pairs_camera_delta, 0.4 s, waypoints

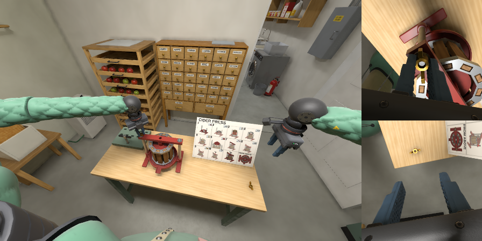R 412 123 535, 0 74 67, 17 -66 73, 50. L -239 78 725, 0 75 66, 82 -38 43, 17. Camera 803, 0 -74 -67

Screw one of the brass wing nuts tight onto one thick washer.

R: position x=+0 y=+0 z=+0 rotation rx=-0.1 ry=+0.0 rz=+0.0 | L: position x=-1 y=-2 z=+1 rotation rx=+0.4 ry=+28.3 rz=+25.5 grip=-17
